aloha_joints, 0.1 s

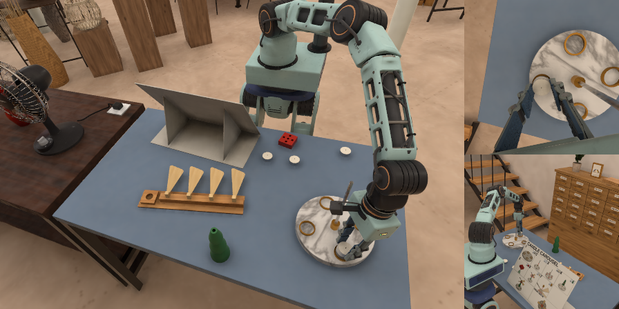R joints -46 70 -27 56 21 58 83, 595 334 68, 7 -11 -99, -85 -52 0, 36. Torso joints 430. Base. Camera 967 216 771, -62 -30 -73, -35 93 -9
[-0.798, 1.227, -0.467, 0.974, 0.368, 1.021, 1.452, 0.26, 0.430, 0.000, 0.000, 0.000]

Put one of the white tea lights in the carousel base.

[-0.817, 1.248, -0.486, 0.958, 0.352, 1.025, 1.480, 0.19, 0.430, 0.000, 0.000, 0.000]
